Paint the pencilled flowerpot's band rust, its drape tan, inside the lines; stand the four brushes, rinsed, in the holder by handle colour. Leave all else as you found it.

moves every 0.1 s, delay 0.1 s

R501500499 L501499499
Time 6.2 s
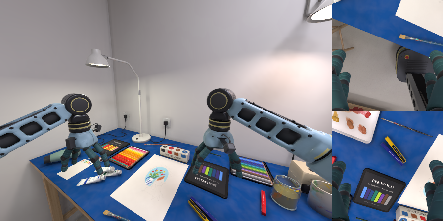C511 R540564327501600501401501511112t519434631i519566631m481566631r481434631e589542279 L429568335500600500599500490112t519566631i519434631m481434631r481566631e393546277 E506511

E498510
E494535
E489569
E485600
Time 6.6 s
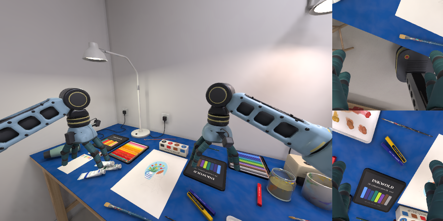C513 R540563328501600501401501510112t519434631i519566631m481566631r481434631e588541279 L429567335500600500600500491112t519566631i519434631m481434631r481566631e392545277 E505517

E482616
E482613
E486589
E491555
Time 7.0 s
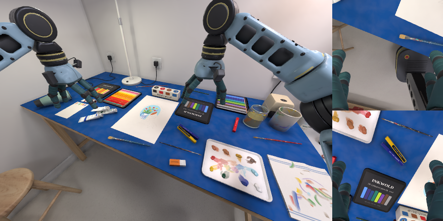C538 R532551334501600501400501503112t519434631i519566631m481566631r481434631e584530289 L421555333500600500600500498112t519566631i519434631m481434631r481566631e388534272 E501543

hold
hold
hold
hold
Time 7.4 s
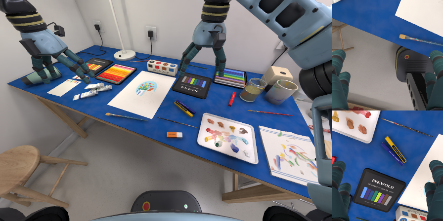C549 R529548337501600501400501500112t519434631i519566631m481566631r481434631e582527293 L417552333500600500600500500112t519566631i519434631m481434631r481566631e387531272 E500549

hold
hold
E496500
E477500
E445500
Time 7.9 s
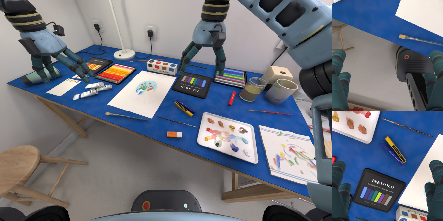C549 R528548337501600501400501500112t519434631i519566631m481566631r481434631e581527293 L417552333500600500600500500112t519566631i519434631m481434631r481566631e387531271 E499549

E413500
E392500
E392500
R501499499 E412500
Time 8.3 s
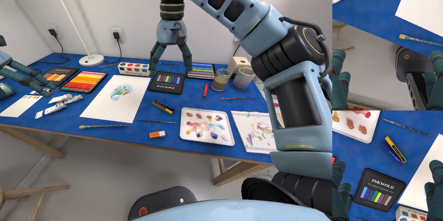C549 R507546341501600501403501478112t519434631i519566631m481566631r481434631e569525311 L400550312501600500597500523112t519566631i519434631m481434631r481566631e384529245 E480549

hold
hold
hold
hold
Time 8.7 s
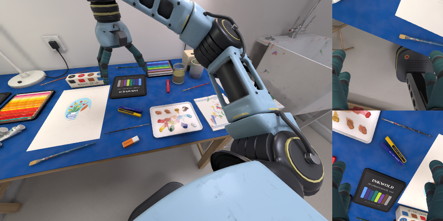C549 R463549335500600501416501446112t519434631i519566631m481566631r481434631e531528328 L372553271501600500583500555112t519566631i519434631m481434631r481566631e380532203 E466549

hold
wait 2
R507500503500498500500t500508500i500492500m500492500r500508500e507497500
R514500507500496500500t500512500i500488500m500488500r500512500e515494501
R524501514500492500500t500511500i500489500m500489500r500511500e525492501
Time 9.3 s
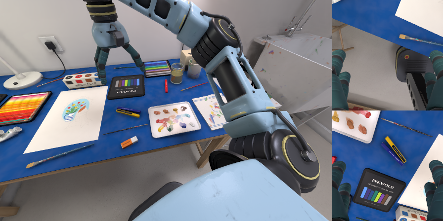C549 R463547336500600501418501443107t519439632i519562632m481562632r481438632e532525329 L372552270501600500583500556112t519566631i519434631m481434631r481566631e381530201 E466549

R532502520500489500500t500511499i500490499m500490499r500510499e532491500
R542503528500485500500t500511500i500489500m500489500r500511500e540491499
R549503532500482500500t500511500i500489500m500489500r500511500e545490496
R554504533500480500500t500512500i500488500m500488500r500512500e547495496
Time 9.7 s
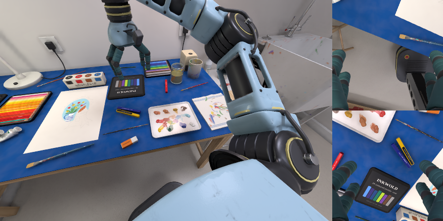C549 R473548343500600501426501433079t519454631i519548631m481548631r481452631e545522329 L372552270501600500583499556112t519566631i519434631m481434631r481566631e381530202 E466549

R555505531500480500500t500512500i500489500m500489500r500511500
R554506530500480500500t500512500i500489500m500489500r500511500
R551506529500480500500t500512500i500488500m500488500r500512500
R548508527501479499500t500511500i500488500m500488500r500512500e530513498
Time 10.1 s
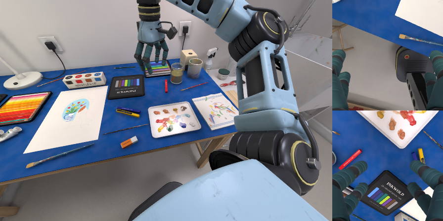C549 R491550354499600501444500417051t519468631i519536631m481536631r481464631e559525328 L372551270501600500583500556112t519566631i519434631m481434631r481566631e381530202 E466549

R546509526501479499500t500505500i500489500m500489500r500511500
R544510525501479499500t500503500i500494500m500494500r500506500
R543511525500480499500t500503499i500497499m500497499r500503499
R541513524500480499500t500506499i500493498m500493498r500507498
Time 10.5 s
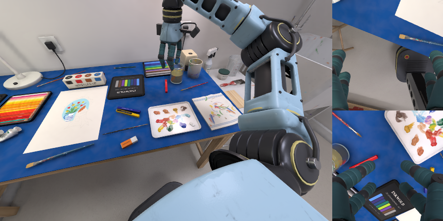C549 R506553363498600501466500406033t519476631i519525631m481525631r481475632e568529327 L372551270501600500583500556112t519566631i519434631m481434631r481566631e381530202 E466549

R540514523500480499500t500501500i500499500m500499500r500501500
R539515523501480500500
R539517524501480500500e517510495
R537518524501480500500i500501500m500501500r500499500
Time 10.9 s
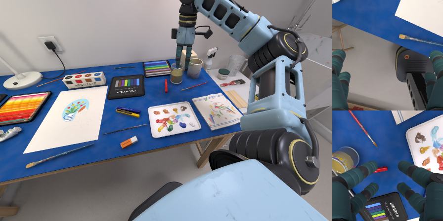C549 R520558371498600500488500401028t519478631i519523631m481523631r481477631e575534326 L372551270501600500583500556112t519566631i519434631m481434631r481566631e381530201 E466549

R536518523501479499500t500499500
R534520521501480499500
R533523520501481499500
R532529519501483500500
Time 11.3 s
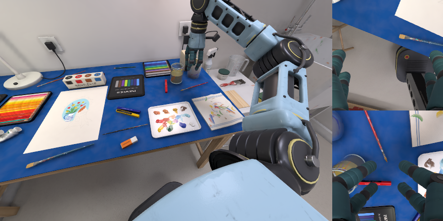C549 R532565379498600500512500401030t519477631i519523631m481523631r481477631e579537324 L372551270500600500583500557112t519566631i519434631m481434631r481566631e381530201 E466549

R531534517501484500500
R528538515501485500500
R524538513501486500500
R519534511501488500500
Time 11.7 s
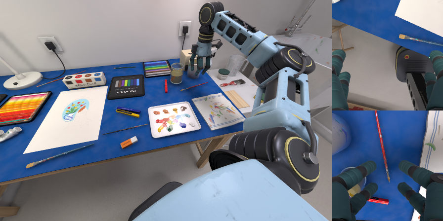C549 R542577385498600500531500405030t519477631i519523631m481523631r481477631e583542323 L372551270500600500583500556112t519566631i519434631m481434631r481566631e381530201 E466549

R515529509500491500500
R510521507500494500500
R506513504501496500500
R503506501
